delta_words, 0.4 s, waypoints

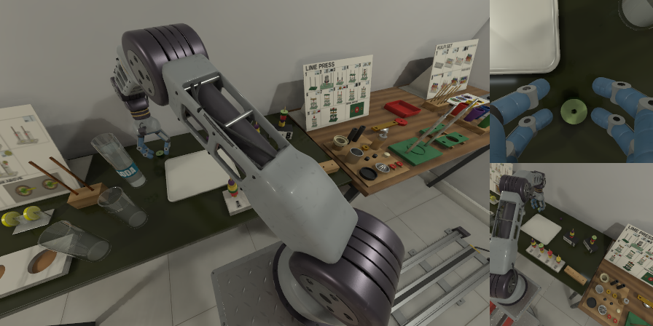R -366 484 495, 9 97 -22, -93 0 -36, 43, tips 18 -30 147, 18 30 146, -18 30 147, -18 -29 146. Base. Head -21 48. Camera 519, 0 75 66, 100 0 0

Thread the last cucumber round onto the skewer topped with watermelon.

R left 1 down 17 tipaway 0 open 1t500500500i500500500m500500500r500499501
